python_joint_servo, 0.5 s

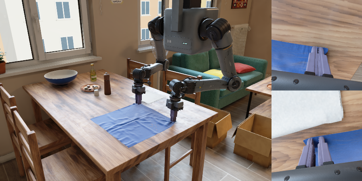R joints -25 10 -18 124 7 -95 13, 277 -174 14, 3 1 -100, -1 100 1, 13. L joints -24 12 -21 124 1 -94 23, 275 159 14, 7 0 -100, 0 100 0, 2. Torso joints 517. Base. Camera 1178 957 658, -57 -74 -36, -79 62 -2
right.servo_j([-0.430, 0.169, -0.314, 2.159, 0.114, -1.665, 0.232])
right.gripper.move(0.013)
left.servo_j([-0.424, 0.207, -0.365, 2.165, 0.018, -1.636, 0.405])
left.gripper.move(0.002)
torso.move(0.517)
base.move(0.000, 0.000, 0.000)

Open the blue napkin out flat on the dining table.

right.servo_j([-0.436, 0.190, -0.318, 2.184, 0.115, -1.668, 0.245])
left.servo_j([-0.427, 0.210, -0.367, 2.160, 0.021, -1.628, 0.413])
left.gripper.move(0.000)
